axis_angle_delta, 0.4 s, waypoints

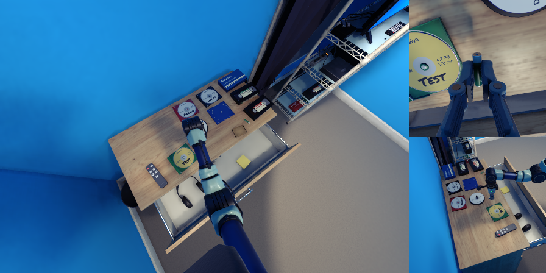R 468 -127 868, 0 0 -100, -18 -98 0, 9. Base. Camera 246 -32 1598, 30 -21 -93, -57 -82 0

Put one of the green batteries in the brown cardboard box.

position: 0.0 -0.1 0.0; gripper: 0.0
base: -2.6 -11.6 0.0
